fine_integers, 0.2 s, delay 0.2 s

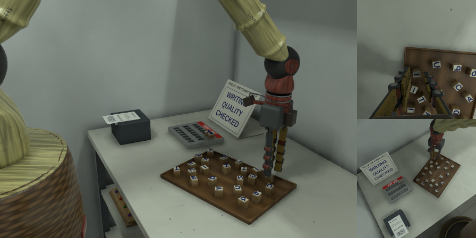R 679 137 56, -1 0 -100, -70 -71 1, 28. Base. Camera 330 -682 531, 11 92 -37, 99 -12 0
67872,13746,5620,29037,-11883,-77,2821,0,0,0

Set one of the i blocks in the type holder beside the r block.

67808,13713,4367,29077,-11751,-84,2822,15,10,2
